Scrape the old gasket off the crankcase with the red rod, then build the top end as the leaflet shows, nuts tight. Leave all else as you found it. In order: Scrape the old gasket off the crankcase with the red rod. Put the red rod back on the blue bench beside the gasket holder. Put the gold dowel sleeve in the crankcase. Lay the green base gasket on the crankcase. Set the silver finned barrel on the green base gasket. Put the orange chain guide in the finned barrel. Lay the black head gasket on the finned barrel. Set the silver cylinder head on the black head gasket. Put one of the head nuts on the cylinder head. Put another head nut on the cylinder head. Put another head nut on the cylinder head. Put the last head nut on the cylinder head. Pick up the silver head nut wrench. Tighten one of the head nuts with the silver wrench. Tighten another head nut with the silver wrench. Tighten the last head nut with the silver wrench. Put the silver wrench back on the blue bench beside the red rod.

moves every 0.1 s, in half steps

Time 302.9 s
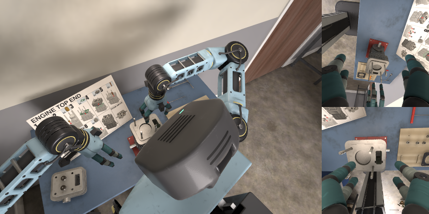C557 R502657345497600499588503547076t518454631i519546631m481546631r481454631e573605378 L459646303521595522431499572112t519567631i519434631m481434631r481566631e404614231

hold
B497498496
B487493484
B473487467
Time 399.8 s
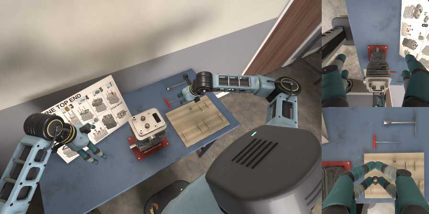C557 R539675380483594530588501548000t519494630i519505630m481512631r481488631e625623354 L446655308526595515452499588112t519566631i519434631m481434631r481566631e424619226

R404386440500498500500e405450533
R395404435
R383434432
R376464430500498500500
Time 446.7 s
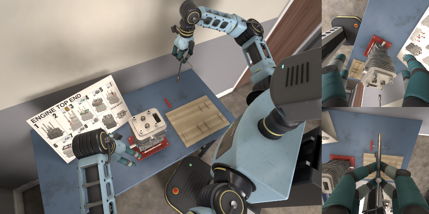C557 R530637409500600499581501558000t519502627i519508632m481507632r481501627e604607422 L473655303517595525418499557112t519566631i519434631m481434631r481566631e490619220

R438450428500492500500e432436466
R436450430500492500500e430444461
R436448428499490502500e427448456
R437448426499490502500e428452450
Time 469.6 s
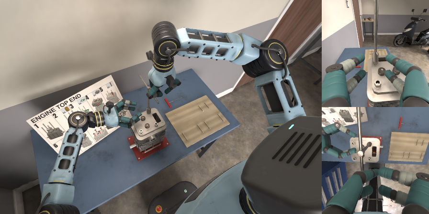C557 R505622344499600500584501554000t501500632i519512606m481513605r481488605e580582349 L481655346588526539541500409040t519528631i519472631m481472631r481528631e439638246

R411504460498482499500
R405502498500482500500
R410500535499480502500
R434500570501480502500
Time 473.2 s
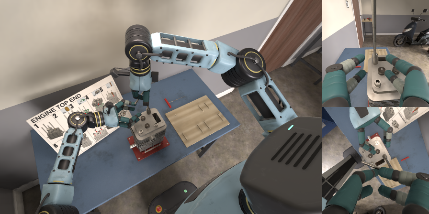C557 R489622342501600498502502600000t501500632i519512606m481513605r481488605e563585341 L481655346588526539541500409040t519528631i519472631m481472631r481528631e439638246

R483504605501482502500
R529502605501480502500t499500500
R559502590501482502500
R557500560
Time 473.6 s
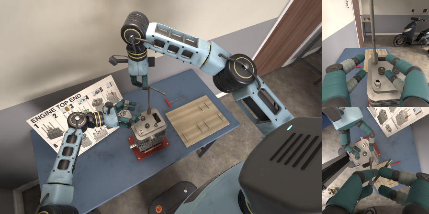C557 R489623358501600498491502600000t501499633i519512606m481513605r481488605e561587340 L481655346588526539541500409040t519528631i519472631m481472631r481528631e439638246

R536500530502494501500
hold
Rt500501500
hold
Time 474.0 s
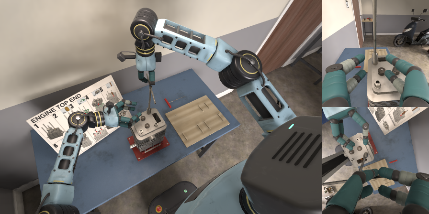C557 R493623362500600499489501599000t501500633i519512606m481513605r481488605e564587343 L481655346588526539541500409040t519528631i519472631m481472631r481528631e439638246

hold
hold
hold
R543498493500494500500
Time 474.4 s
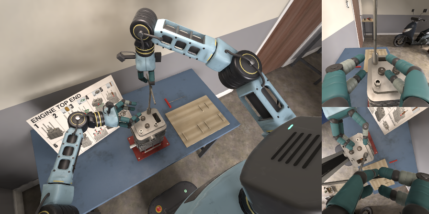C557 R493623362500600499489501599000t501501633i519512606m481513605r481488605e564587343 L481655346588526539541500409040t519528631i519472631m481472631r481528631e439638246

R578498485500488500500
R596498463500482500500t500499500
R588498438500480500500
R557500409498480499500e555492518
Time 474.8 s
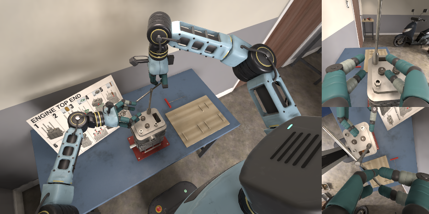C557 R505623358500600500480500598000t501500633i519512606m481513605r481488605e579587351 L481655346588526539541500409040t519528631i519472631m481472631r481528631e439638246

R518502393498482499500
R474500394498482499500
R438496412498482499500
R408496447498480499500
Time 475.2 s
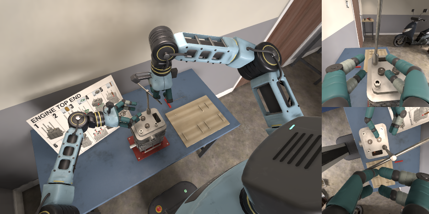C557 R504623342500600500470500595000t501500632i519512606m481513605r481488605e578585349 L481655346588526539541500409040t519528631i519472631m481472631r481528631e439638246

R395498483498480499500
R402498528500480500500
R424496563499482502500t500500499
R464498592501482502500
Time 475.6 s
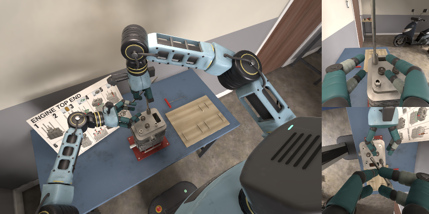C557 R487623343502600499460502591000t501499633i519512606m481513605r481488605e561586339 L481655346588526539541500409040t519528631i519472631m481472631r481528631e439638247

R503500606501482502500
R546500601501480502500t500501499
R577500584501480502500t500501500
R602500551502482501500t499500500
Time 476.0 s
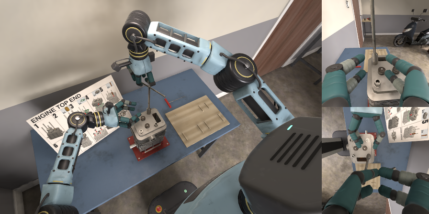C557 R490623359501600498450502587000t502500632i519512606m481513605r481488605e562588341 L481655346588526539541500409040t519528631i519472631m481472631r481528631e439638246

R612500515502482501500
R604500467502482501500t500502500
R584498431500480500500e588494535
R545500400499480498500t500501500e545490512
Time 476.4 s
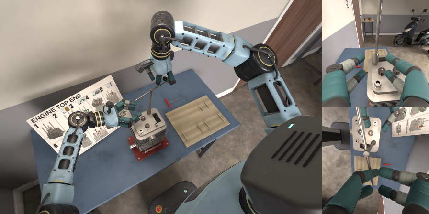C557 R506623358500600500441499581000t501502632i519512606m481513605r481488605e580587351 L481655346588526539541500409040t519528631i519472631m481472631r481528631e439638246

R505502388499482498500
R461504397499482498500t499498500
R430504420499482498500
R408500457498480499500t500498501
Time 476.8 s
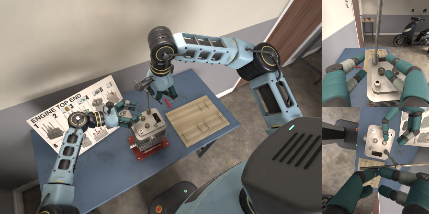C557 R503623342501600501433500574000t501501632i519512606m481513605r481488605e577585349 L481655346588526539541500409040t519528631i519472631m481472631r481528631e439639246

R402496495498480499500
R412496537498480501500
R432498571499482502500
R469500593501482502500
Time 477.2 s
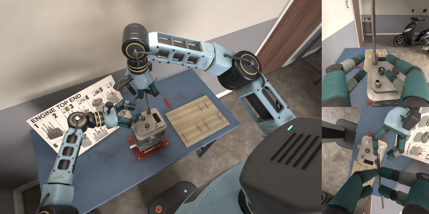C557 R488623345502600499425502566000t501499633i519512606m481513605r481488605e561587340 L481655346588526539541500409040t519528631i519472631m481472631r481528631e439638246

R508502603501482502500
R552502594503480503500
R584500574503482503500t500501499
R604502535502482501500
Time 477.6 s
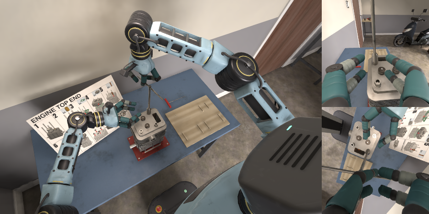C557 R492623360501600499418501557000t501500633i519512606m481513605r481488605e564588343 L481655346588526539541500409040t519528631i519472631m481472631r481528631e439638246

R611504496500482500500
R597504453500480500500t499500500
R575502420498480499500
R536500400499480498500e533492509
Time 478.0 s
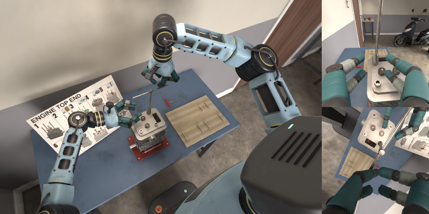C557 R507624356500600501412499548000t501501632i519512606m481513605r481488605e581588352 L481655346588526539541500409040t519528631i519472631m481472631r481528631e439638246

R499500394499482498500
R454502407499482498500
R424502426499482498500t500499500
R435502454
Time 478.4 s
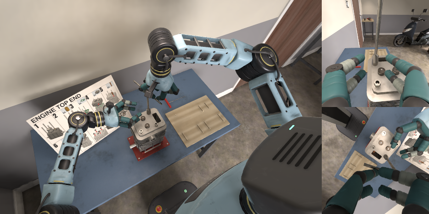C557 R503624341501600500408501538000t501501632i519512606m481513605r481488605e576587350 L481655346588526539541500409040t519528631i519472631m481472631r481528631e439638246

R464498478
R498486501499498502500
R517472521
R512462542
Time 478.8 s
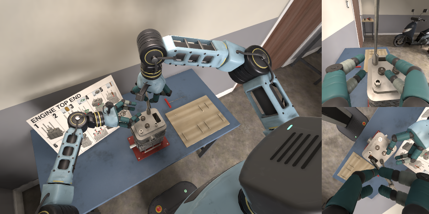C557 R499622340501600500407501536000t501499632i519512606m481513605r481488605e573586347 L481655346588526539541500409040t519528631i519472631m481472631r481528631e439638246

R497460557
R486462561
R483468551
R489478532
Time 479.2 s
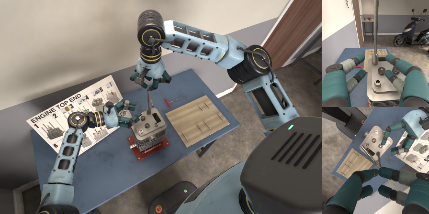C557 R497616349501600499407501536000t501500632i519512606m481513605r481488605e570584345 L481655346588526539541500409040t519528631i519472631m481472631r481528631e439638246

hold
hold
hold
hold
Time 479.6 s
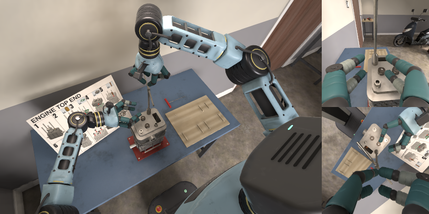C557 R497615351501600500407501536000t501500632i519512606m481513605r481488605e569584344 L481655346588526539541500409040t519528631i519472631m481472631r481528631e439638246

hold
hold
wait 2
Rt501497501i500502503m500502503r500498503
Rt505481505i500512515m500512515r500488515
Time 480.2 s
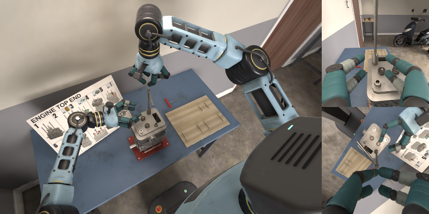C557 R497615351501600500407501536000t501500632i519513606m481513606r481487606e569584344 L481655346588526539541500409040t519528631i519472631m481472631r481528631e439638246

Rt510460505i500532525m500532525r500468525
Rt514445500i500544523m500544523r500456523
Rt511452495i500540514m500539514r500460514
Rt506469493i500530503m500529503r500470503
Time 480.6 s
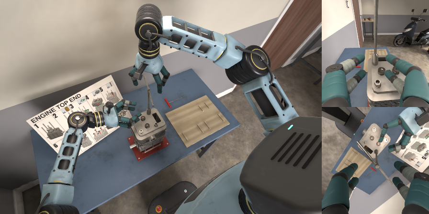C557 R497615351501600500407501536086t514448636i519551632m481551632r481450632e569584344 L481655346588526539541500409040t519528631i519472631m481472631r481528631e439638246

Rt505486495
hold
Rt502498499i500502499
R502508499500496500500t501505500i500491500m500495500r500505500
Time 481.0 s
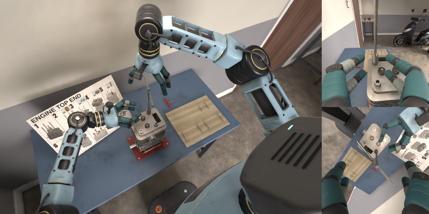C557 R497615351501600500407501536112t518435631i519566631m481565631r481434631e569584344 L481655346588526539541500409040t519528631i519472631m481472631r481528631e439638246

R501524496500492500500t500505500i500490500
R499540496500488500500t500512500i500488500m500488500r500512500
R499550498499486502500t500511500i500489500m500488500r500512500
R501552498499488502500t500511500i500496500m500489500r500512500
